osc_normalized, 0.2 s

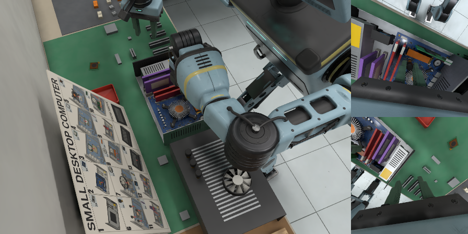R 401 -278 956, -1 0 -100, 70 -71 -1, 43. L 376 -75 860, 0 0 -100, -4 100 0, 17. Base. Camera 668 400 1641, -24 -45 -86, -87 50 -2

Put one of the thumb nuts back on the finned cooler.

[0.000, 0.000, 0.000, 0.000, 0.000, 0.000, 0.22, 0.000, 0.000, 0.000, 0.000, 0.001, -0.718, 0.75, 0.000, 0.000, 0.000]
